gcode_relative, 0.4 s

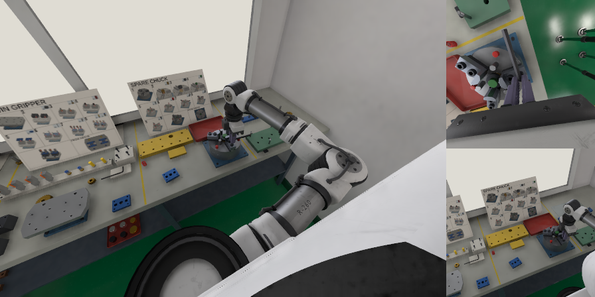R 648 -277 997, 0 0 -100, -99 13 0, 7. Base. Head -26 49. Camera 240 -34 1472, 60 -29 -75, -44 -90 0

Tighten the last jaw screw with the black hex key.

G91 G1 X0.0 Y0.0 Z0.0 A0.0 B0.0 C-3.7 S0.3
